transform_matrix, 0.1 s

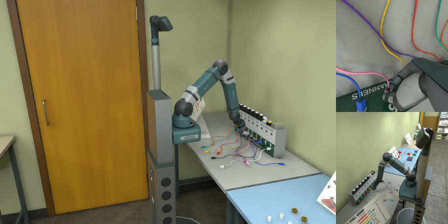R 588 54 54, 77 -42 -48, -3 73 -69, 0, tips 15 38 123, 16 58 125, 6 44 67. Base. Camera -425 -1480 812, 24 92 -30, 96 -26 -3
matrix: -0.632 -0.031 0.775 0.588 -0.547 0.726 -0.417 0.054 -0.550 -0.687 -0.476 0.054; gripper: 0.000; thumb: 0.015 0.038 0.123; index: 0.016 0.058 0.125; middle: 0.006 0.044 0.067
base: 0.000 0.000 0.000

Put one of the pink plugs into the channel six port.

matrix: -0.621 -0.030 0.783 0.591 -0.556 0.721 -0.413 0.053 -0.552 -0.692 -0.465 0.056; gripper: 0.001; thumb: 0.020 0.073 0.104; index: 0.024 0.023 0.104; middle: 0.006 0.044 0.065
